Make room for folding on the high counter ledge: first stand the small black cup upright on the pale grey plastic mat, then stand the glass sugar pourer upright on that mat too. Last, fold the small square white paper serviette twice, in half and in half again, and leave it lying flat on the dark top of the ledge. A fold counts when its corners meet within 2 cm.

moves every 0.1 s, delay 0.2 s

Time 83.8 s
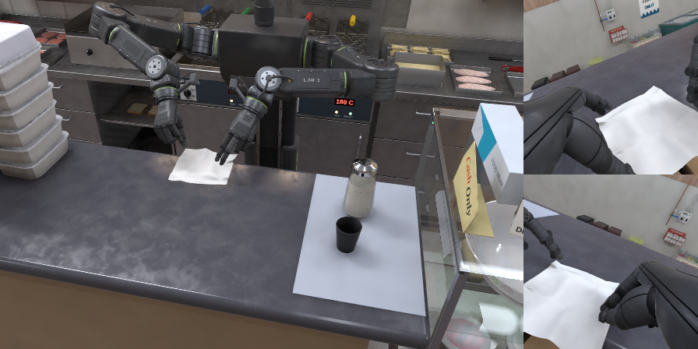C537 R451664498537591479477487403000t511531606i514545606m505536566r492534555l482533549e391615587 L480665490458591498522512597080t513511603i520412605m506410605r492466555l482467550e579632524

Rt501463497i503540497m501550534
Rt501474496i504527496m501545517
Rt501486497i504515496m501523503
Rm500509500
hold
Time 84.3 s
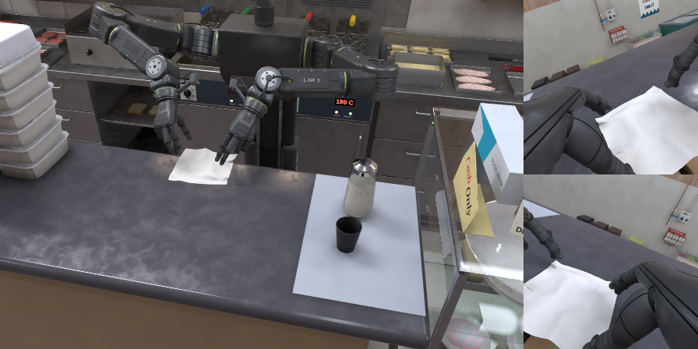C537 R451664498537591479477487403080t512491603i518585606m505587606r492534555l482533550e391615587 L480665490458591498522512597080t513511603i520412605m506410605r492466555l482467550e579632524

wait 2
R501497505494499499500t500509501i501497500m500495499 L502497505494501504500t500491501i500505501m500505500
R501494508488499498500t500515501i501491500m500490499 L503494509489501507500t500485501i500511501m500511500
R501493512482498498500t500515501i500491500m500489500 L504493513485501509500t500485501i500511500m500512500
R502494514480498499500t500512500m500487500e484521515 L504493514483501510500t500488500m500512500e515510504
R502496515480498500500t500513500i500493499m500488500 L505495515482502509500t500487500i500507499m500512500
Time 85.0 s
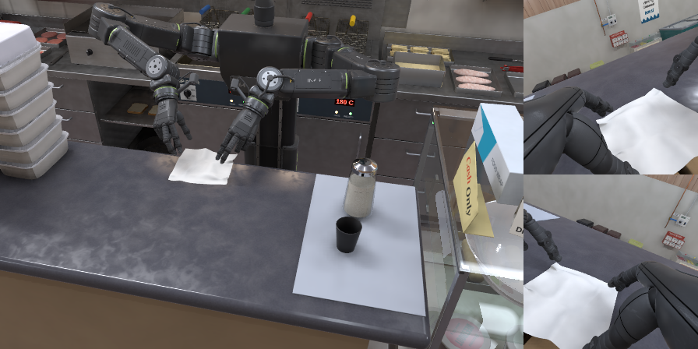C537 R451664499538588473478480404067t512501604i520578607m505582605r492534555l482533550e389618590 L480664491454588492522520595067t513500604i520421607m506418605r492466555l482467550e582634525

R502498514480499500500t500506500i500491499m500488500 L505497515482502509500t500493500i500511500m500512500
R503500515480499500500t500506500i500490500m500495500 L505500515481502508500t500494500i500511500m500507500
R505500515480498500500i500495500m500495500e487546510 L505501514482502507500t500495500i500501500m500501500
R510500514483496500500t500499500i501500500m500499500e488563507 L505501512484501506500t499500500i500501500m500502500
R505500511486498501500t501505499i500498499m500496499r500500499l501500499e492579508 L504501511488501505500t500500499i500502500e505512502
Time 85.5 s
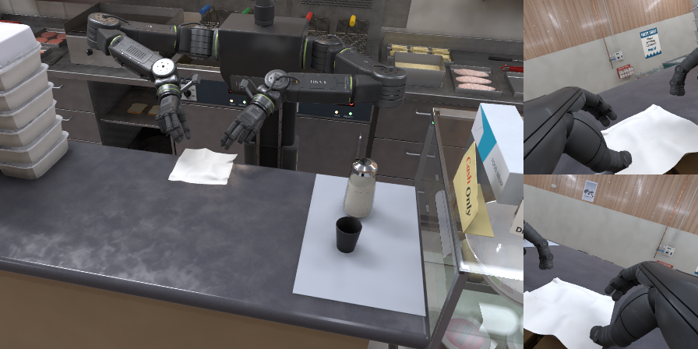C537 R452662504538578450480454413040t512514605i520566605m505567605r492534555l482533550e383629595 L481662496443577472520546587039t513486605i520435605m505433605r492466555l482467550e588640526

R503500509489499501500t500501500i500498500m500498500r500500501l501500500e499587508 L503501509490501504500t500496499i500506499m500505499r500500499l500500499
R499501507490500501500t500503500r501500500e507592510 L503502508492501503500t500499500i500501500m500501500r499500500l501500500
R498501508490500501500t500499500r500500501e519600513 L503502508491501503500t500495500i500502500m500502500
R497502510488500501500e537615518 L504502510489501503500t500502500i500499500m500500501r500500501l500500501
R495504512486501501500t500499500e553617524 L504502511487501504500t500502500
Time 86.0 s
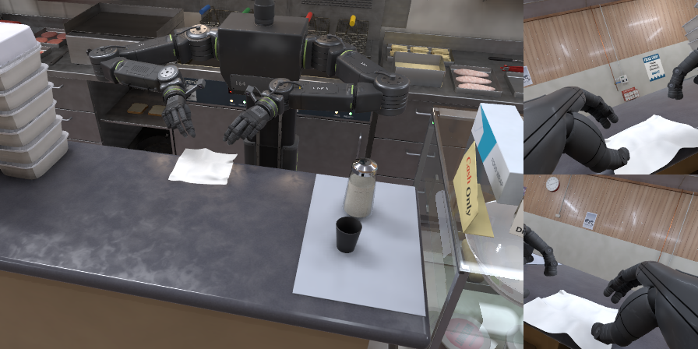C537 R455662507539569439484439422034t513516604i520564605m505564605r492534556l483533550e383663598 L483662499438568461518561578034t513483604i520437605m505436605r491466555l482467550e590645527

R493507513484502501500e566610531 L504504513486501505500
R493509513483502501500e571592536 L504505514483501505500
R495511512481502502500e568572538 L505507514482501505500m500500499
R497512511480501503500e558553538 L505509512481501505500
R498514509480501504500e547537538 L504512509481501506500
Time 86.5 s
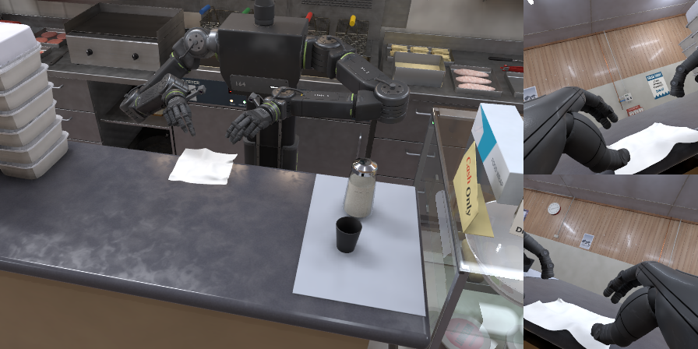C537 R454663512538554425487423438035t513515604i520564605m505563605r492534556l483533550e405702609 L484664504433554448514577562035t513485604i520437605m505437606r492466556l482467550e591652528

R498518507480500504500 L503516507480501505500
R499522505481501503500 L502520506481501505500
R500525505482500503500 L502523505483501504500
R500522504486501502500 L502522504486500503500
R500517503489500502500 L501517503489500502500
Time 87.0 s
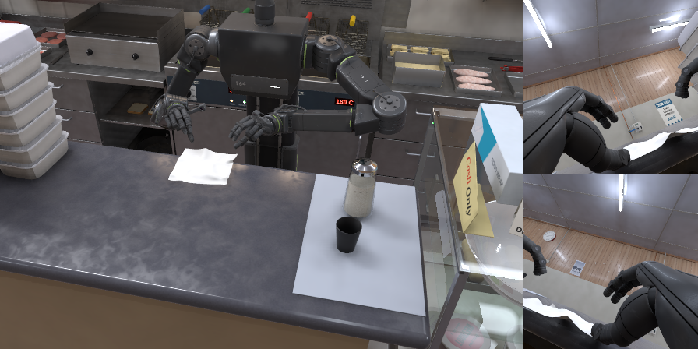C537 R453669514536536414491409459035t513515604i520564605m505563605r492534556l483533550e420713623 L485669506430536438509590542035t512485604i520437605m505437605r492466556l482467550e592663531

R500511502 L500511503
R500506501496500501500 L500506502
hold
hold
hold
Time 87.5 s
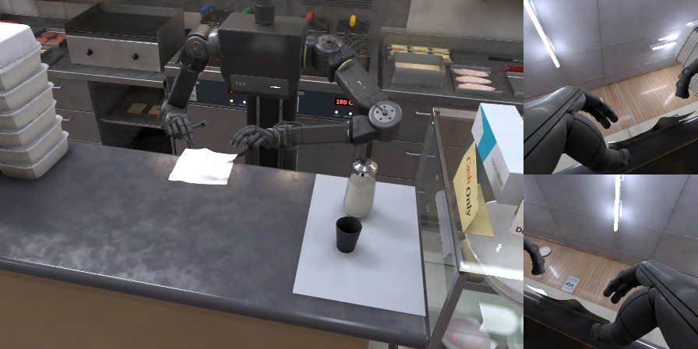C537 R453674514535526410493405470035t513515604i520564605m505563605r492534556l483533550e422713627 L485674506429526435507595531035t512485604i520437605m505437605r492466556l482467550e591668532

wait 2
L500499501
R500499500
L499499501
hold
L500499501
hold
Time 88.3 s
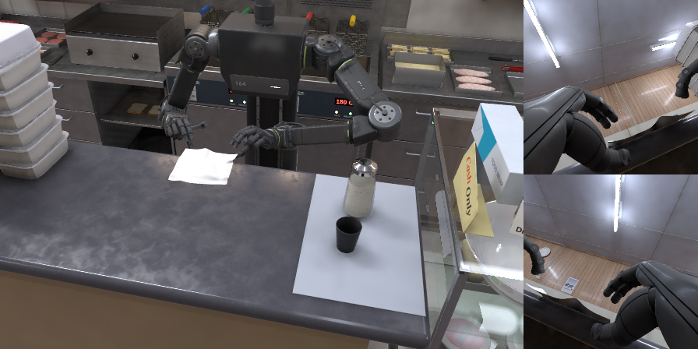C537 R453674514535525410493405471035t513515604i520564605m505563605r492534556l483533550e422713627 L485674506429526435507595531035t512485604i520437605m505437605r492466556l482467550e591668532

hold
R500500499 L500499499
R501500497 L498499496
R501500494 L497498493
R501500492 L496497491
R501499490 L496498490
R500499489 L497498490
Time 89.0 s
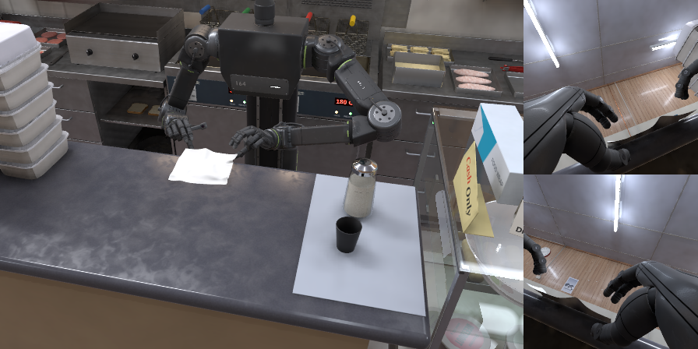C537 R453674512535525410493405471035t513515604i520564605m505563605r492534556l483533550e422714625 L485674505429526435507595531035t512485604i520437605m505437605r492466556l482467550e590668531

R500499489 L497499491
R499500491 L498499491e496496497
R500500493 L498499494
R500500495 L499499496
hold
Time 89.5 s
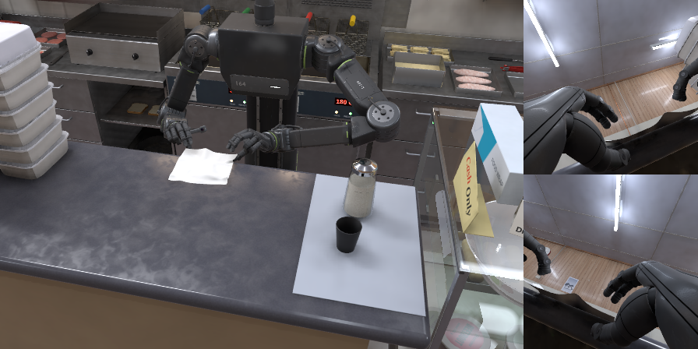C537 R453674507535525410493405471035t513515604i520564605m505563605r492534556l483533550e422713620 L483674500429526435507595531035t512485604i520437605m505437605r492466556l482467550e589667530

L500499499
hold
L500499501
hold
hold
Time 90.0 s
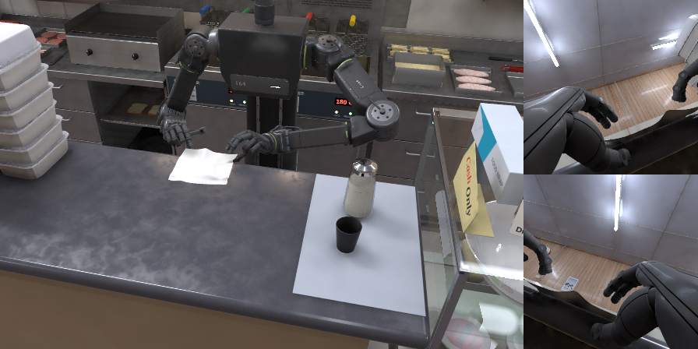C537 R453674507535526410493405471035t513515604i520564605m505563605r492534556l483533550e422713619 L483673499429526435507595531035t512485604i520437605m505437605r492466556l482467550e589666530

Rt500505500i500495500m500495500 Lt500495500i500504500m500504500
hold
Ri500495500m500495500 Li500504500m500504500
Rt500504500i500494500m500495500 Lt500497500i500504500m500504500
Rt500504500i500495500m500495500 Lt500497500i500504500m500504500
Rt500504500i500494500m500495500 Lt500497500i500504500m500504500
Rt500504500i500494500m500495500 Lt500497500i500504500m500504500
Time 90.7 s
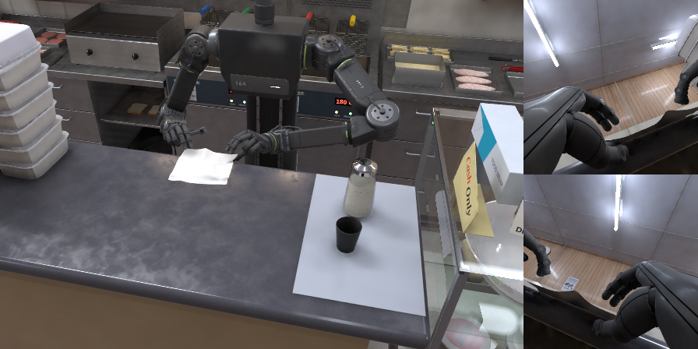C537 R453674507535525410493405471022t513521604i520556606m505556605r492534556l483533550e422713619 L483673499429526435507595531024t513479604i520442605m505442605r492466556l482467550e589666530

Rt500504500i500494500m500495500 Lt500497500i500504500m500504500
Rt500504500i500494500m500495500 Lt500497500i500504500m500504500
Rt500504500i500494500m500495500 Lt500497500i500504500m500504500
Rt500504500i500494500m500495500 Lt500496500i500504500m500504500
Rt500505500i500495499m500495500 Lt500496500i500504500m500504500
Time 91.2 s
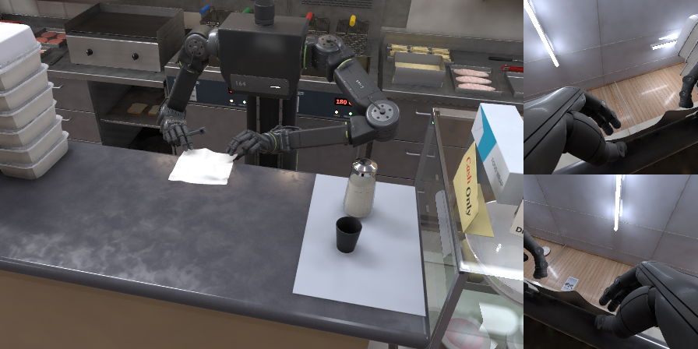C537 R453674507535526410493405471007t513528604i520547606m505548605r492534556l483533550e422713619 L483673499429526435507595531013t513475604i520449605m505449605r492466556l482467550e589666530

Rt500505500m500495500 Lt500496500i500505500m500505500
Rt500505500 Lt500496500i500505500m500505500
Rt500505500i500496499m500495500 Lt500496500i500505500m500505500
Rt500506500m500495500 Lt500496500i500505500m500505500
Rt500507499 Lt500496500i500505499m500505500
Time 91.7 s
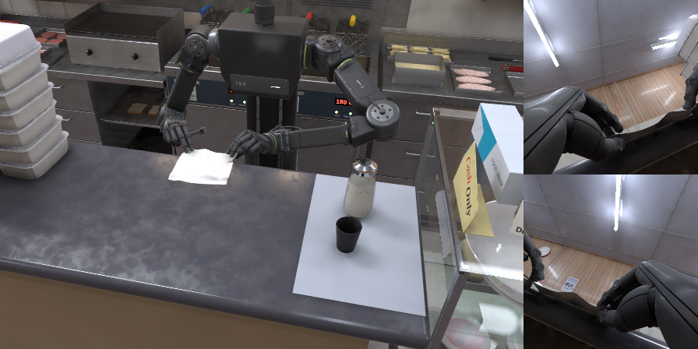C537 R453674507535526410493405471000t513533605i521542605m505542606r492534556l483533550e422713619 L483673499429526435507595531000t513469604i520456605m505456605r492466556l482467550e589666530

Rt500508499i499498500m500497499 Lt500496500i500505499m500505500
Rt500511497i498496499m500494497r500500499l500500499 Lt500494500
Rt500510497m500495497r500500497l500500498 Lt499494499i499502499m499503499
Rt500511497 Lt500490497i498504498m499506497r500500499l500500499
Rl500500498 Lt501485495i498506498m499507496r500500497l501500498
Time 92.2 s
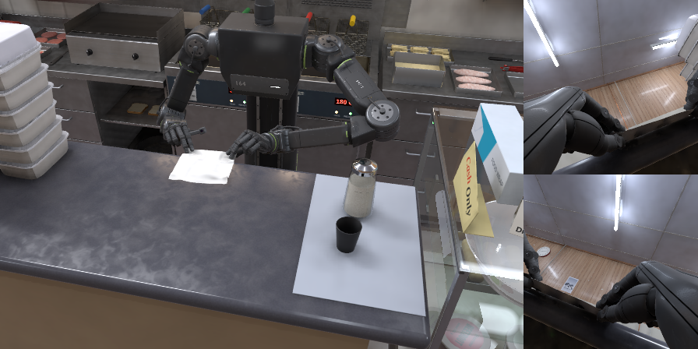C537 R453674507535526410493405471000t513533606i521541605m506541607r492534555l483533550e422713619 L483673499429526435507595531000t513469606i521460605m506459607r492466556l482467550e589666530

Ri498495498r500500498l500500498 Li498506498
Ll501500498
Rr500501498 Lr500500498l501500498
Lr500500498
R500499501501500500500t500511497l500501499 L500498501r500500498l500500498
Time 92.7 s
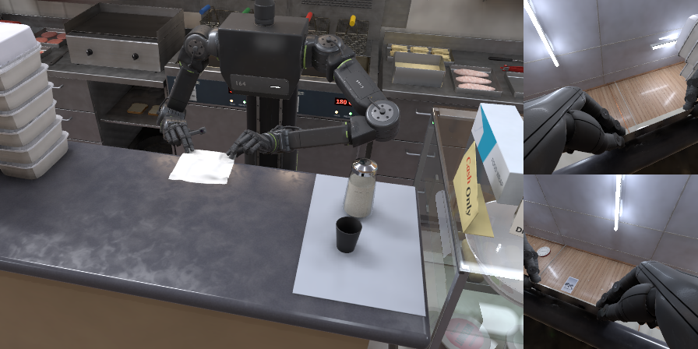C537 R453674507535525410493405471000t513534606i521541605m507542607r492534551l482533547e422713619 L483673499429526435507595531000t513468606i521460605m507460606r492466552l483467547e589666530

R500495501503500499500 L500495500503500500500r500500498l500500498
R500491501506500499500 L500490500506500499500r500500498l500500498
R500485500510500498500r500500499 L500485500511500498500r500500498l500500498
R500482499514500497500 L500483499514500497500r500499498
R499481497516500496500t500512497m498493497 L499482499516500496500l500499499
R498482495517500496500m498493496l500500499 L499483497516500496500e502475495
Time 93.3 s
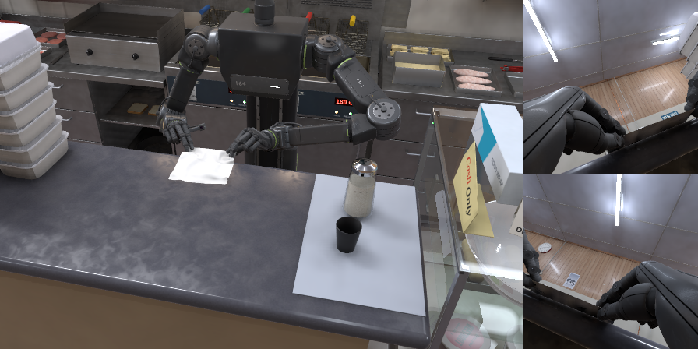C537 R453672506535532412492407463000t513534606i521541605m507542607r492535550l482534546e421713616 L483671499429532437508592538000t513468606i521460605m507460606r492466549l482467544e590663530

R498483494517500496500e496494468 L499484496517500496500r499499499
R498483494517500497500 L499486494517500496500l500499499
R499484494517500497500m499493496r500501499 L499487493517500496500
R499485494517500497500t500512496i497494498 L499487492517500496500r500499499
R499487493517500497500t500513496m499492496l500500499 L499487492517500496500l500499500
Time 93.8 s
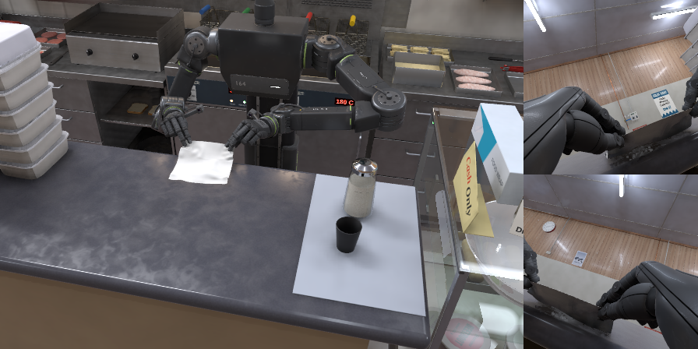C537 R452665504538551423486421441000t513535606i521541605m506542607r492535550l482534545e419710604 L482665496432552448513579560000t513468606i521460605m507460606r491465548l482466543e590654528

R499488492517500497500r500500499 L499488492517500496500e498473497
R499490492517500496500t501514495i498493497l500501499 L499490493517500496500
R500491492517500496500r500501498 L499491493517500496500
R500492491517500496500t501515495l500501499e491475470 L499491492517500497500
R499492491517500497500e485470473 L498492491517500497500
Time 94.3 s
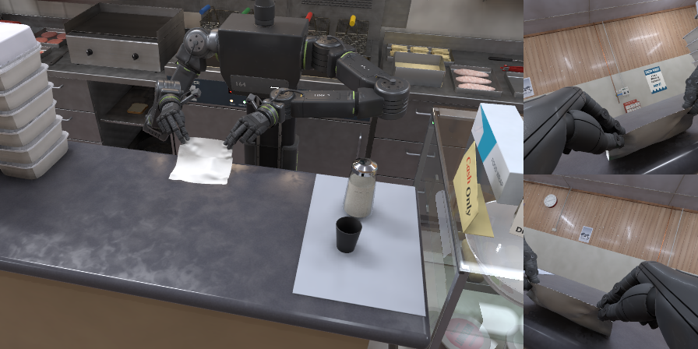C537 R452662501541565435483436425000t513534606i520540605m506541607r492535548l482535544e415704590 L482662493435565461517563576000t513468606i521460605m507460606r491464547l482465543e590644527

R498493491517500497500e480465476 L498492490517500496500
R497493491517500497500e479465478 L499494489516500496500
R496494491516500497500e483468480 L499494489515500496500
R496495491514500497500e487473483 L499495490513500497500
R498497493510500498500e490479488 L499496493510500498500
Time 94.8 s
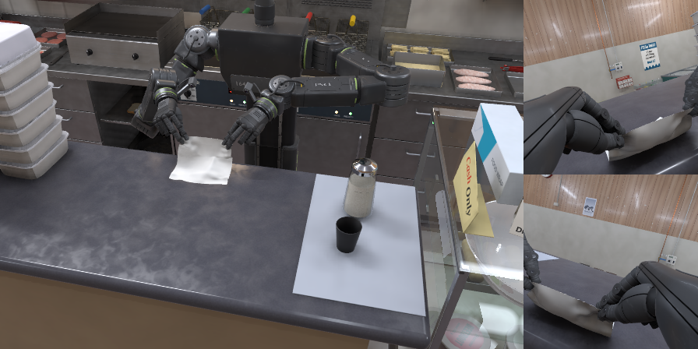C537 R451659497545577454480459411000t513534606i521539604m506541607r492536547l482535543e408691580 L481659489439577479520541589000t513468606i521460605m507460606r491464547l482465543e588635527

R499498495507500499500 L499497495507500499500
R500498498504501499500
hold
R500499501
R500499501500500500500
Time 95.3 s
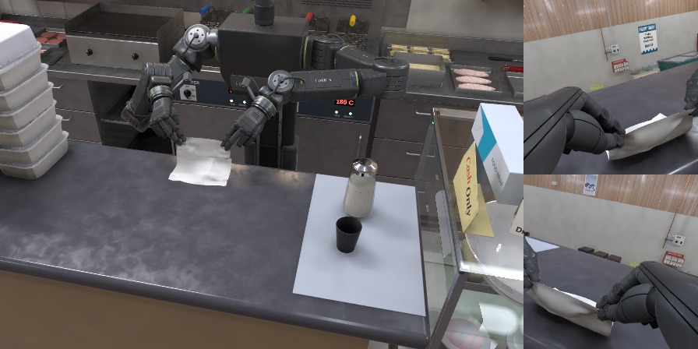C537 R451659494547580462479469408000t513534606i521539604m506541607r492536547l482535543e406685577 L480659487441580487521531593000t513468606i521460605m507460606r491464547l482465543e587632527

hold
hold
R500500500502500500500e496495499 L500500500502500499500
R499500498505500499500 L500500498505500499500
R498501495508500498500e492483493 L500500494509500498500
R498501492512500497500e491477490 L499501491512500497500
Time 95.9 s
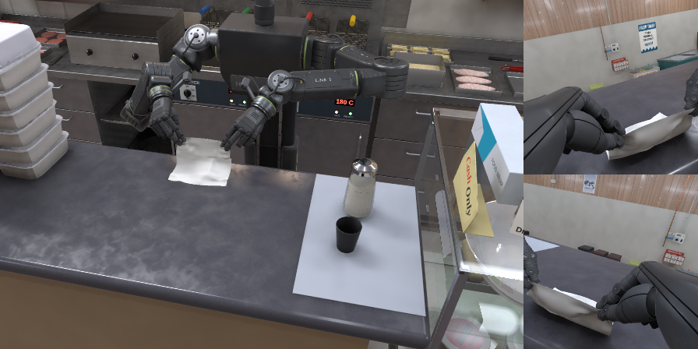C537 R451659494547580464478471407000t513534606i521539604m506541607r492536547l482535543e405684577 L480659487441580488521529593000t513468606i521460605m507460606r491464547l482465543e586631526

R498501489514500497500e491472488 L499502489514500497500
R498501488515500497500e494471487 L498502488515500497500
R498502487515500497500e496471487 L498502488515500497500
R499503487515500497500e497471487 L498503488515500497500
R499504486515500497500e498471487 L498504488515500496500
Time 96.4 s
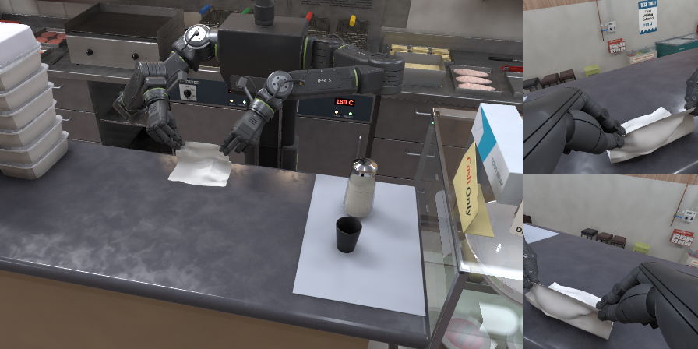C537 R450660490551584479478490403000t513534606i521539604m506541607r492536547l482535543e402674572 L480660482445583504522510597000t513467606i521460605m507460606r491464547l482465543e582628525

R499504486515500497500e500471486 L499504487515500496500
R499505487515500497500e502472487 L499505487515500497500
R498505487514501497500e504475487 L499507488514500497500
R499506489512501497500e505478488 L498507489512500498500
R499506490510501498500 L498506491511500498500
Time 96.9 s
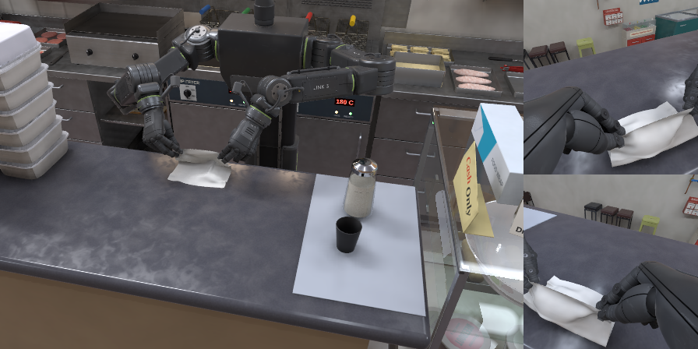C537 R449663484555583499478513403000t513535606i521539604m506541607r492536547l482535543e402662567 L479663477450583524522486597000t513467606i521460605m507460606r491464547l482465543e575628523

R499505492508500498500e505485491 L499504492508500498500
R500503494506500499500 L500503494506500499500
R500501497504500499500
hold
hold
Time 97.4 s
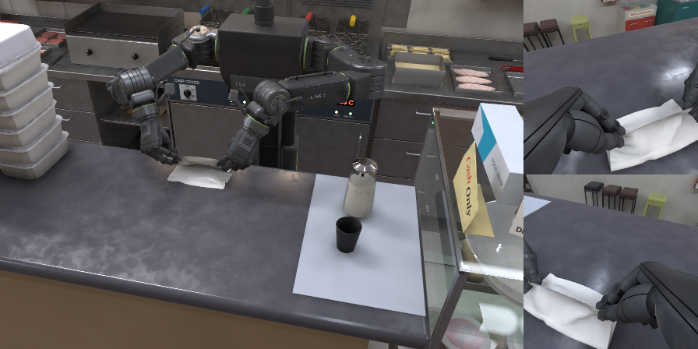C537 R449664481557582507478524405000t513535606i521539604m506541607r492536547l482535543e403657564 L478664474451581532522476595000t513467606i521460605m507460606r491464547l482465543e570630522

hold
Re501496498 L500500501501500499500
R500501499501500500500 L500501499502500499500
R499502498503500499500e503492496 L499502497504500499500
R498503496505500499500 L499504494505500499500
R498504494507500499500e508489492 L499505493506500499500
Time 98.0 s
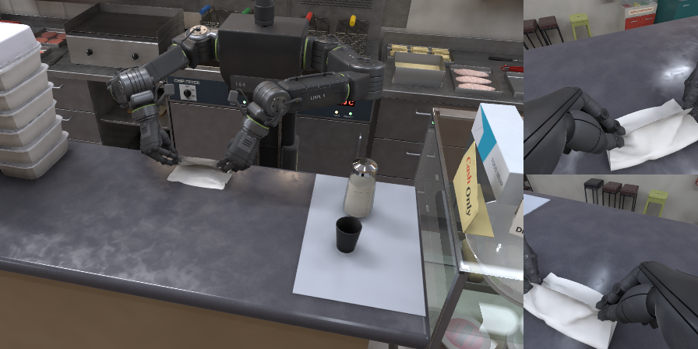C537 R449665481558581508478525406000t513535606i521539605m506541607r492536547l482535543e403655563 L478665473452581533522475594000t513467606i521460605m507460606r491464547l482465543e569630522

R498506493507500499500 L499506493507500498500
R498506493507500499500e509489492 L499506493507500498500
R499506494506500498500 L499507493506500499500
R499506495505501499500e508490492 L499507494505499499500
R499506496505501499500 L499507495505499499500
